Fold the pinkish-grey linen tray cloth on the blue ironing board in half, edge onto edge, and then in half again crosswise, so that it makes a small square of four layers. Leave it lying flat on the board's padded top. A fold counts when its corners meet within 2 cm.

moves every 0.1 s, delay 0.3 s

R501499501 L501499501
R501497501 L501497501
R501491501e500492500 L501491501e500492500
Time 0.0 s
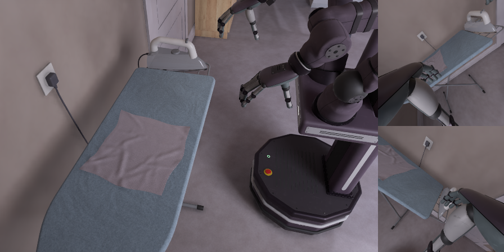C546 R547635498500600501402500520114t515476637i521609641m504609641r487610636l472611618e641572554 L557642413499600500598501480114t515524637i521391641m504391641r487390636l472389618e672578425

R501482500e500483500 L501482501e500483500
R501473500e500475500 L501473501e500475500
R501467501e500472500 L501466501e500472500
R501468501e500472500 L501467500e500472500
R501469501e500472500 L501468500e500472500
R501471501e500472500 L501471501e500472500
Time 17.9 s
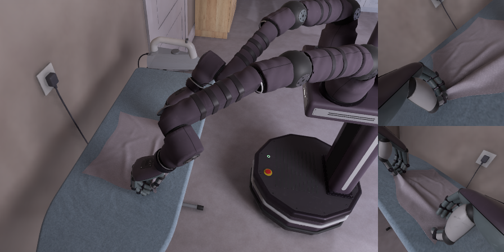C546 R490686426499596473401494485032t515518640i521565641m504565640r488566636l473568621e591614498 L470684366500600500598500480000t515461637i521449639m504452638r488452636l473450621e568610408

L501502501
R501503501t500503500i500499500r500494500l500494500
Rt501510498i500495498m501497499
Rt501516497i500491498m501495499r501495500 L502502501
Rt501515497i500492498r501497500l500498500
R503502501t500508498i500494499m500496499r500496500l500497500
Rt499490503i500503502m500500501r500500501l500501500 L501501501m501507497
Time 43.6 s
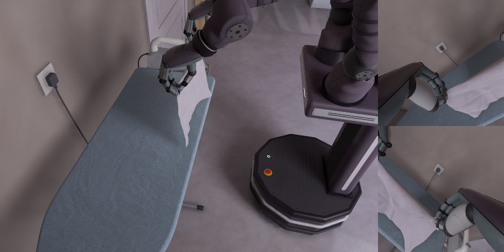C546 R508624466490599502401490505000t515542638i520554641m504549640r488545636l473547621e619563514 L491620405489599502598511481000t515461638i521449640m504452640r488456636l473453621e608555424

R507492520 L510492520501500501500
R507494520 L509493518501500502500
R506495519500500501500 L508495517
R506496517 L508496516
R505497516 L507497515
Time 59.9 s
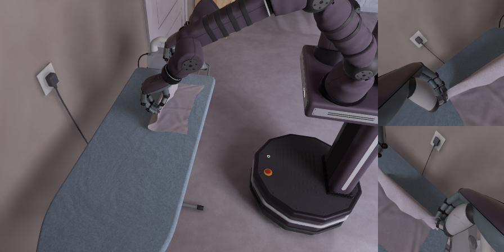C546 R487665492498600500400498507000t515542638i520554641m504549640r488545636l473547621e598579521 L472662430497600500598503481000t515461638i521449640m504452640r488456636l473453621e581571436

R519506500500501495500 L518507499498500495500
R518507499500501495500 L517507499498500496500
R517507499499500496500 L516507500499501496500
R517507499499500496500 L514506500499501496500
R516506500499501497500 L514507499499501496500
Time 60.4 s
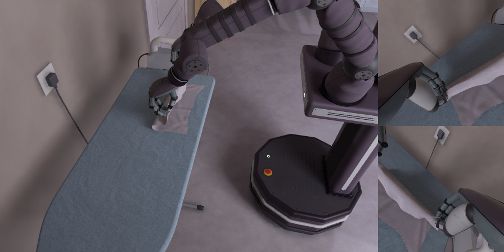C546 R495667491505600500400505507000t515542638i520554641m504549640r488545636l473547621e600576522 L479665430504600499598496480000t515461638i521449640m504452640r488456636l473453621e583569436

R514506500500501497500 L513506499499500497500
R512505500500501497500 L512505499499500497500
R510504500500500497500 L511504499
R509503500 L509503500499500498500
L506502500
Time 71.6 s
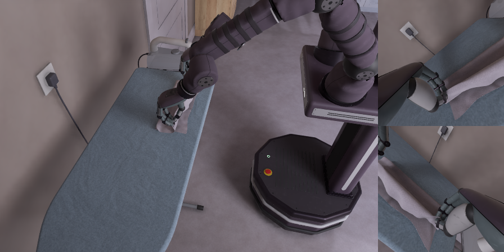C546 R502678489502600501400502509000t515542638i520554641m504549640r488545636l473547621e605575513 L484674428501600500597499478000t515461638i521449640m504452640r488456636l473453621e584569432

R485486504 L486486503
R482485505 L482484504499500500500
R479485505 L478484504
R477486505 L476485505
R476488506 L474487505
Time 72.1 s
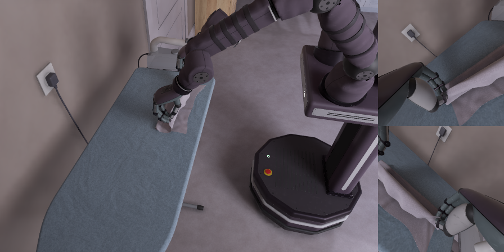C546 R498674490502600501400501509000t515542638i520554641m504549640r488545636l473547621e604575515 L480671429501600501597499478000t515461638i521449640m504452640r488456636l473453621e583570433

R475490506500500501500 L474489506
R476491506 L476491505
R479494505 L479493504
R484495504 L484495503
R489497503 L489497503
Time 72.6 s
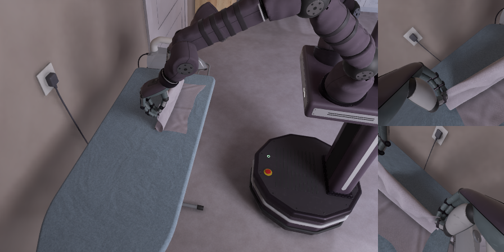C546 R488669492501600501400501509000t515542638i520554641m504549640r488545636l473547621e597580520 L469666431501600500597499478000t515461638i521449640m504452640r488456636l473453621e578574436

R496500502 L495499502
R503502501 L502503501
R509507500 L509507499
R514510499 L514511498
R518514498 L517514497
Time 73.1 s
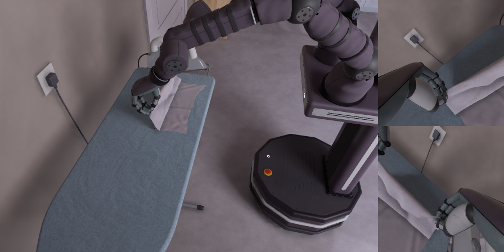C546 R482669493501600501400501509000t515542638i520554641m504549640r488545636l473547621e593585521 L464665432501600500597499478000t515461638i521449640m504452640r488456636l473453621e574579437

R520515498 L519516497
R520516497 L519516498
R518515498 L517514498
R515512498 L514512498
R511509499 L511509499
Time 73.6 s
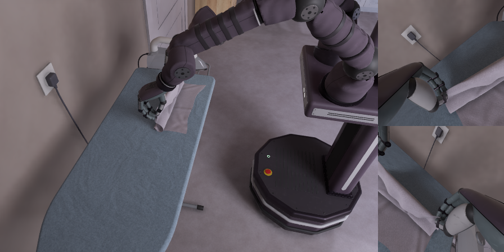C546 R488673492501600501400501509000t515542638i520554641m504549640r488545636l473547621e596583519 L469670430501600500597499478000t515461638i521449640m504452640r488456636l473453621e575577436

R506506500 L506506500
R502505501 L502504501
R498505502 L498505502
R496506503 L495506502
R494507503 L493507502
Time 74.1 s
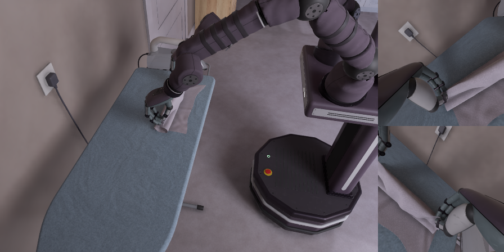C546 R492678491501600501400501509000t515542638i520554641m504549640r488545636l473547621e599581516 L473675430501600500597499478000t515461638i521449640m504452640r488456636l473453621e577575434

R492508504 L492508503
R491508504 L491508503
R490508504 L490508503
R490507504 L490507503
R490506504 L491506503
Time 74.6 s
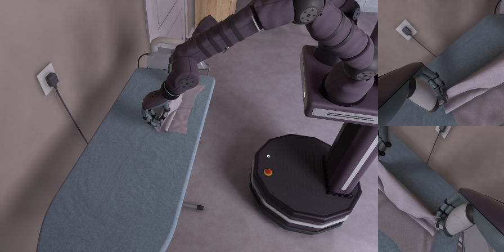C546 R490681492501600501400501509000t515542638i520554641m504549640r488545636l473547621e596584516 L471678431501600500597499478000t515461638i521449640m504452640r488456636l473453621e575578435

R492505503 L492505503
R494504503 L494503503
L497501502
hold
hold
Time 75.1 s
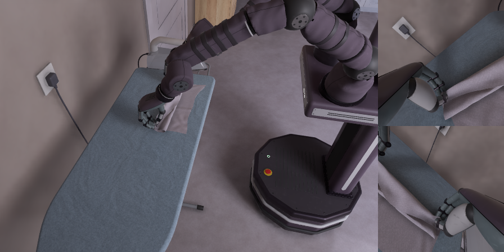C546 R485684493501600501400501509000t515542638i520554641m504549640r488545636l473547621e592589517 L466682432501600500597499478000t515461638i521449640m504452640r488456636l473453621e571583436

L501499501
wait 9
R503499501 L503498500
R504499501 L504498500
R506498500e501497502 L506498499
R507498500 L508498499
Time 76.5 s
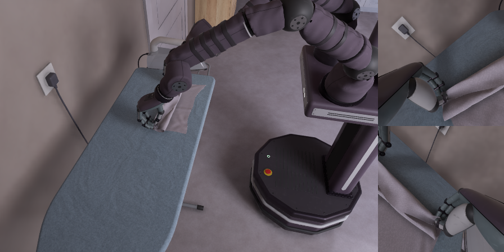C546 R485685493501600501400501509000t515542638i520554641m504549640r488545636l473547621e592590517 L466682432501600500597499478000t515461638i521449640m504452640r488456636l473453621e570584436

R508498499 L510498499
R510498499 L511498498
R511498499 L512498498500500501500
R512498499 L513498498
R513499499 L515499498
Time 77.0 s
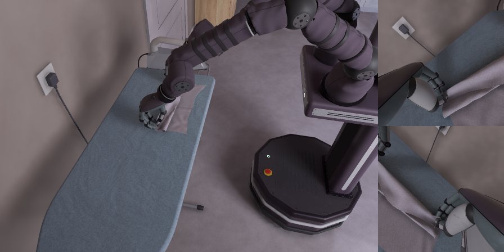C546 R487685492501600501400501509000t515542638i520554641m504549640r488545636l473547621e593588517 L468682431501600500597499478000t515461638i521449640m504452640r488456636l473453621e571582436

R513498498 L515498497
R513498498 L516498497
R514498498 L516498497
R515499498 L517498497
R515499498 L517498497
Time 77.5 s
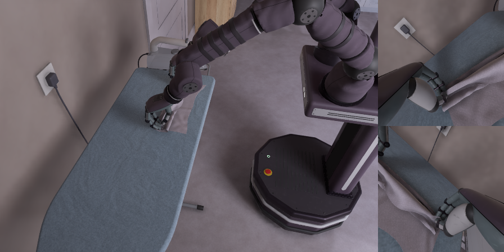C546 R492684491501600501400501509000t515542638i520554641m504549640r488545636l473547621e597584514 L474682430500600500597500478000t515461638i521449640m504452640r488456636l473453621e575578434

R515499498 L517498497
R515499498 L517499497
R515499499 L517499497
R514499499 L516499497500500501500
R513499499500499500500 L515500498
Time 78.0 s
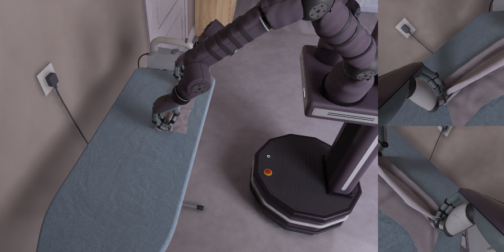C546 R497684490501600501400501509000t515542638i520554641m504549640r488545636l473547621e600581512 L480681429500600500597500478000t515461638i521449640m504452640r488456636l473453621e578574432

R513500499 L514499498
R512500499 L514499498
R511500499 L513499498
R510500499 L511499498
R509500499 L510500498
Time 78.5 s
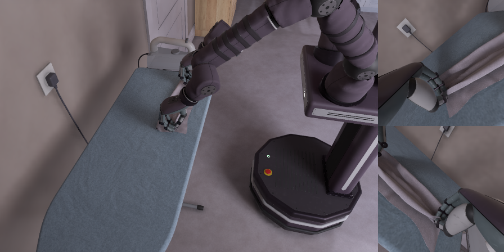C546 R502684489501600501400501508000t515542638i520554641m504549640r488545636l473547621e604578509 L486682428499600500598501478000t515461638i521449640m504452640r488456636l473453621e582571430

R507500500 L508499499
R506499500 L507499499
L505498500
hold
hold
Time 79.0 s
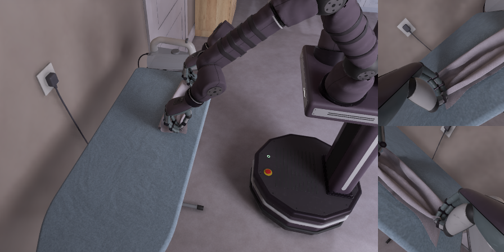C546 R505685489501600501400501508000t515542638i520554641m504549640r488545636l473547621e607577507 L489682427499600500597501478000t515461638i521449640m504452640r488456636l473453621e585569429

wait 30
R501497501500500501500 L501497500
R501495501 L500496500
R500494501 L500493500500500501500
R500492501500500501500 L499492501
R499491501 L499491501
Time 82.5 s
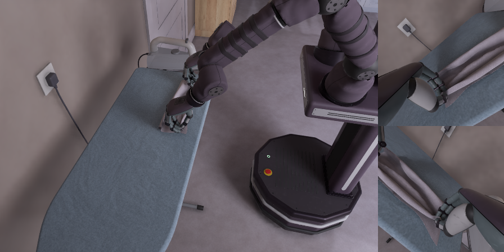C546 R505684489501600501400500508000t515542638i520554641m504549640r488545636l473547621e608577506 L490682427499600500597501478000t516461638i521449640m504452640r488456636l473453621e585569429

R498490501500500502500 L498490501500499501500
R497489501 L497489501
R496489501500500502500 L496488501501499502500
R496488502 L495488501
R495488502500500502500 L494487501500500502500
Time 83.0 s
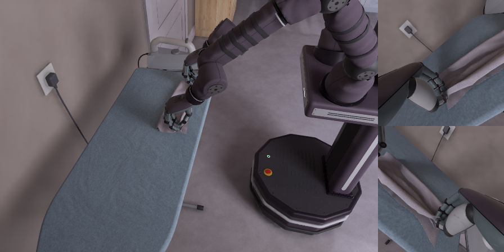C546 R505682489499600501400499508000t515542638i520554641m504549640r488545636l473547621e608576507 L489679427499600500598501478000t516461638i521449640m504452640r488456636l473453621e586568429

R494487502 L493486502500500502500
R493487503500499502500 L491486502
R491486503500499502500 L490486502501500502500
R490487502500499503500 L489486502
R488487502 L488487502501499502500
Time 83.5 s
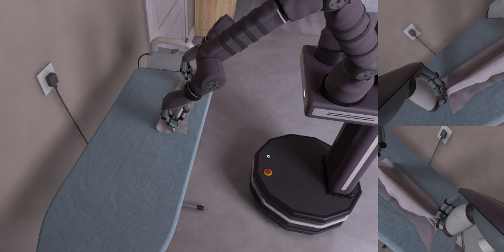C546 R502677489497600501400497508000t515542638i520554641m504549640r488545636l473547621e608575508 L487675427496600501598504479000t515461638i521449640m504452640r488456636l473453621e587567429

R488487502500500503500 L486487503500499502500
R486488503 L485487504500499503500
R485489504500500503500 L484488504
R484490504500500503500 L483489503500500502500
R484491503 L482491504501500502500
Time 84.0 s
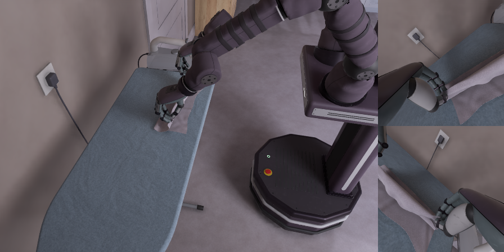C546 R497672489494600501400494507000t515542638i520554641m504549640r488545636l473547621e607574510 L481669428494600502598506479000t515461638i521449640m504452640r488456636l473453621e586567430

R483493504500500503500 L481493504501500503500
R482494504500500503500 L481494504
R481496504500499503500 L480496505500499503500
R481498504500499503500 L479497504500499503500
R481499504500499503500 L479499505i497520491
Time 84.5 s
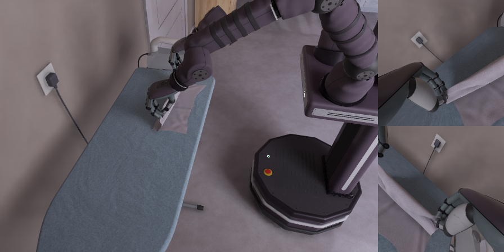C546 R489669491490600501401490507000t515542638i520554641m504549640r488545636l473547621e603577512 L473665429490600502597510480000t515461638i521449640m504452640r488456636l473453621e583570432

R481501504500500503500 L479500505501500503500
R480502504500500503500 L479502505
R480504505500500503500 L479503504500500503500
R480505505500500503500 L479505504500499503500
R481507505500500503500 L480507504500499503500
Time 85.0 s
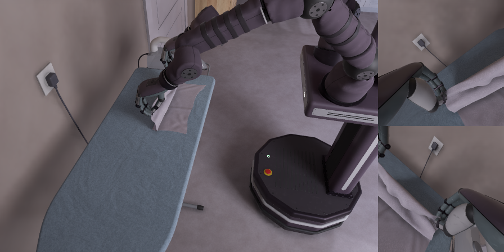C546 R481668492487599501401487506000t515542638i520554641m504549640r488545636l473547621e599581513 L465665431488599503597512480000t513461638i517449641m504452640r488456636l473453621e578574433

R482508505500500503500 L480508504
R483509505 L481510504501500502500
R483510505500499503500 L482510504501500502500
R484511505 L483511504501499503500
R485512504501500503500 L484512504
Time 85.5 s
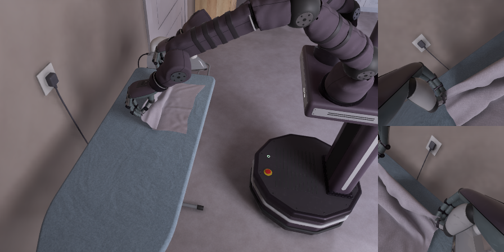C546 R473671493483599501402483506000t515542638i520554641m504549640r488545636l473547621e594589514 L455668432485599503597516481000t513461638i517449641m504452640r488456636l473453621e572581435

R486512504 L485512504
R487512504500500502500 L486512503500500502500
R488511504500500502500 L487512504500500502500
R489511505 L488512504
R490510503500500502500 L489511503500500502500
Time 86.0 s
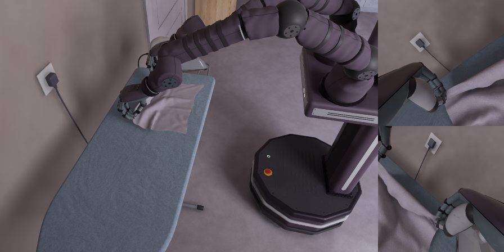C546 R465676495480598502402480505000t515542638i520554641m504549640r488545636l473547621e589597515 L448673434482598504597518482000t513461638i517449641m504452640r488456636l473453621e567589436

R491509503 L490510502
R493509503500499502500 L491509502500499502500
R494507503 L493508502
R495507503 L494506502
L496504501500500501500
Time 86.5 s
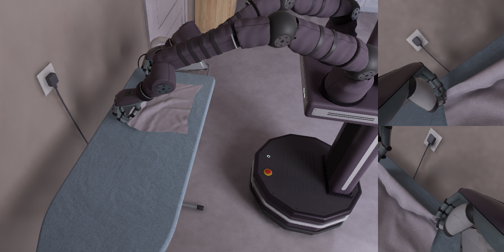C546 R460681496479598502402479505000t515542638i520554641m504549640r488545636l473547621e585605516 L442678435480598504596520482000t513461638i517449641m504452640r488456636l473453621e563597437

L499501501
hold
hold
hold
hold
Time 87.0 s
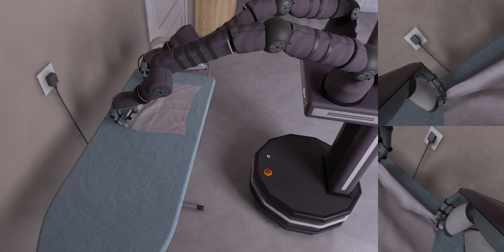C546 R457684496477597502403477504000t515542638i520554642m504549640r488545636l473547621e584609516 L439681435479598504596521482000t513461638i517449641m504452640r488456636l473453621e561601437

hold
R499498502 L499498501
R497498502t503521490i500481492m501493497r500502500l500502500 L497497502t505477490i502517492m501506497r500498500l499499500
R495497503t501498499i501498497m500506500r499513501l500511501 L495496502t503500499i503499498m500493500r499487501l499490500
R495495503t499478502i500511499m500514500r500519501l500516500 L495495503t502518502i503486500m500483501r500481500l500479500
R497492502t498474502i499514499m500518500r501514499l500518500 L497492503t501523502i502484500m500482501l501484500
R499490501t499478502i500513501r500511499 L499489502t500520502i501486501r500489500
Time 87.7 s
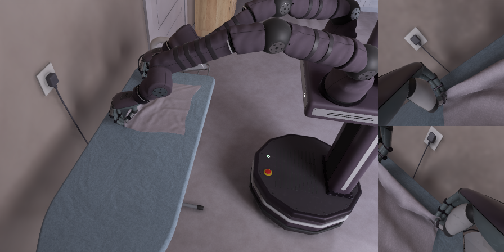C546 R456683496477597502403477504000t517542638i522554642m504550640r488546636l473549621e583610517 L439681435479598504596522482000t514461638i519449641m504451640r488455636l472452621e561602438

R501487500500501500500t500492500i500505500r500506500l500507500 L500486501500500499500t500508500i500495500r500493500l500494500
R503485501499502498500i500501500m500501501 L502484500500500498500r500496500
R505484501499502497500 L504484500499500497500i500501500
R508484501499502496500m500499500 L507484499499501497500
R510484499499503496500 L510484498499501496500e502494504
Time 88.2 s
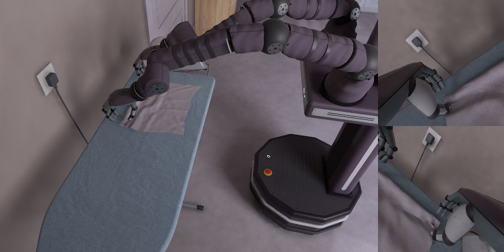C546 R455680497478597502403477505037t515516640i521568640m504568640r488568636l473570621e582612519 L437678436479598504596521482037t515484640i521432640m504432641r488432636l473431621e560603439

R513484498500503496500 L514484496499501496500t500499500
R517487497499503495500 L517486496499501496500
R520490498499503495500e505483503 L521489495499501495500
R522493498499504495500e506481503 L523492494499501495500
R524496497500504495500e507481501 L525496494499501495500
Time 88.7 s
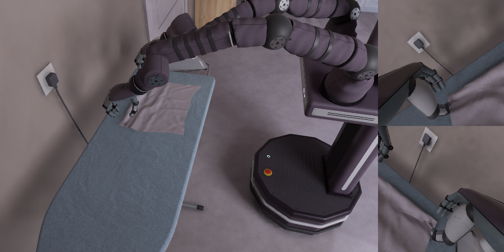C546 R458674496483599501402483509037t515516639i521568640m504568640r488568636l473571621e582610519 L440672435484599504597516481036t515484640i521433640m504432641r488432636l473429621e561599440

R524499496500504494500e507482498 L525499493499501495500
R524502496499503494500e506485497 L525502493499501495500
R523506497499503494500e505489497 L524505494499501495500
R521509498499503495500e505492498 L522508495499500495500
R518510497500503495500 L519509496499500495500
